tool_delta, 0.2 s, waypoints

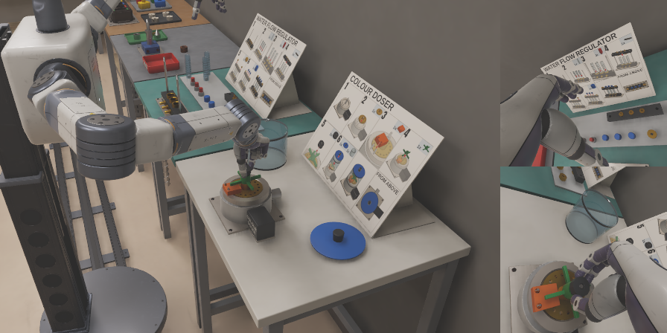R -14 676 1013, -1 100 0, 26 1 96, 22, tips 14 28 124, 23 65 125, 6 65 125, -10 42 56, -22 42 51. L -133 425 1542, 0 100 0, -73 0 -68, 96, tips 15 12 123, 21 -106 124, 4 -106 125, -13 -107 122, -28 -104 102. Base. Camera 809, 0 55 83, 100 0 0

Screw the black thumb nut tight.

R501501499500500539485t502516495i499491498m500494497r500500500l501499500 L500500500500499501500 B500501500
